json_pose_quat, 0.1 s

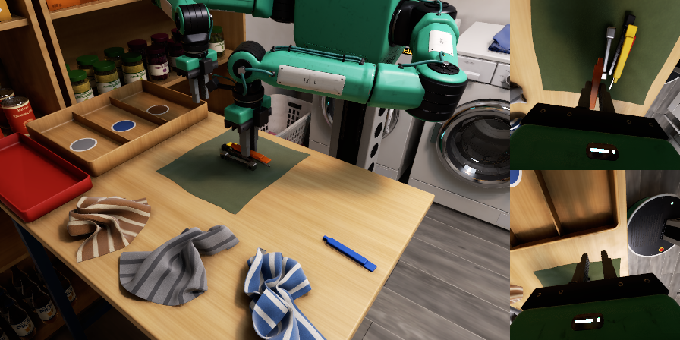R 551 -182 101, 0 0 -100, -100 -3 0, 24. L 636 78 74, 0 0 -100, -100 -4 0, 15. Base. Camera 1194 588 551, -61 -54 -58, -66 75 -1
{"right": {"position": [0.551, -0.182, 0.101], "rotation": [0.001, -0.717, 0.697, -0.001], "gripper": 0.024}, "left": {"position": [0.636, 0.078, 0.074], "rotation": [0.000, -0.722, 0.692, -0.001], "gripper": 0.015}, "base": [0.000, 0.000, 0.000]}

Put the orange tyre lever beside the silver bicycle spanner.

{"right": {"position": [0.549, -0.188, 0.102], "rotation": [-0.001, -0.717, 0.697, -0.001]}, "left": {"position": [0.628, 0.053, 0.074], "rotation": [-0.002, -0.734, 0.679, 0.000], "gripper": 0.013}}
